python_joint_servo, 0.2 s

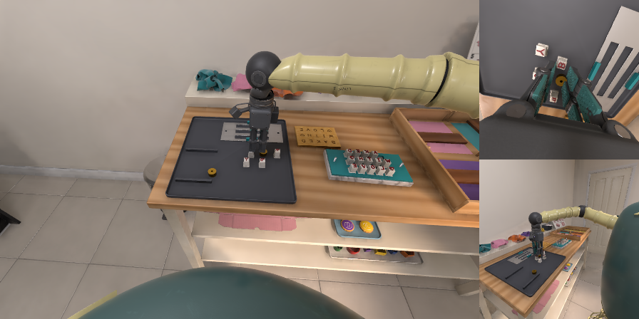R joints 105 15 84 106 103 83 -16, 602 161 902, 0 0 -100, 96 28 0, 23. Torso joints 505. Camera 124 29 1353, 63 26 -73, 37 -93 0
arm.servo_j([1.827, 0.254, 1.458, 1.853, 1.794, 1.456, -0.284])
arm.gripper.move(0.023)
torso.move(0.505)

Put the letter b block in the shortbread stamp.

arm.servo_j([1.802, 0.246, 1.454, 1.852, 1.775, 1.453, -0.285])
